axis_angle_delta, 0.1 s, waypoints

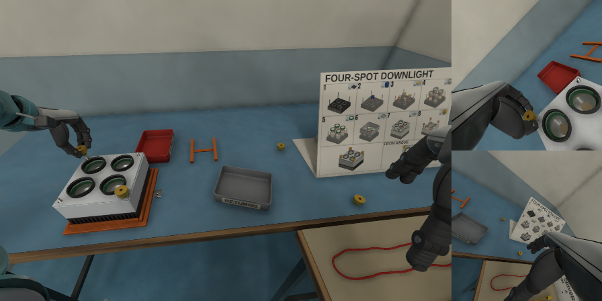R 399 -93 250, 0 0 -100, 100 0 0, 96, tips 15 -12 123, 21 106 124, 4 106 125. L 347 529 131, 0 0 -100, -85 -52 0, 18, tips 16 -31 124, 22 -64 125, 4 -63 125. Base. Camera 200 39 439, 67 35 -66, 46 -89 0

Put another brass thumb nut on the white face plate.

left position: 0.0 -0.1 -0.5; rotation: 0.04 0.28 -0.96 0.6; gripper: 0.3; thumb: 0.0 -0.9 -0.2; index: -0.1 0.5 -0.2; middle: 0.1 0.4 -0.1
base: 0.0 0.0 0.0
